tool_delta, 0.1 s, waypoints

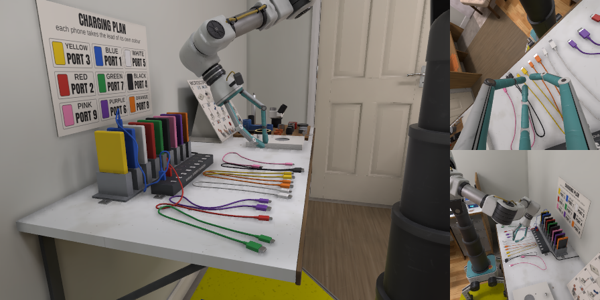R 100 177 777, 59 81 -8, -81 59 -5, 13, tips 0 -4 199, 15 9 200, -15 9 200. Base. Camera 286, 0 25 97, 100 2 0

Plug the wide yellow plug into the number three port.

R493490555508503515501t500500500i500500500m500500500 B500500500
